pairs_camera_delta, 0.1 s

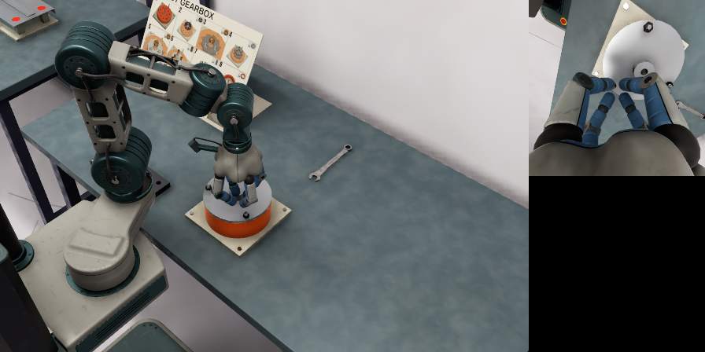R -56 45 1303, 0 69 72, 86 -37 36, 18, tips 0 -19 157, 18 0 157, 0 19 157, -18 0 157. Base. Camera 1966, 0 -69 -72

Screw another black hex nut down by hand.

position x=-14 y=-9 z=+11 rotation rx=+0.1 ry=-15.9 rz=-16.6 grip=+1 index index_x=+0 index_y=+0 index_z=+0 middle middle_x=+0 middle_y=+0 middle_z=+0 ring ring_x=-1 ring_y=+0 ring_z=+0 | base forward=+0 left=+0 turn_left=+0.0
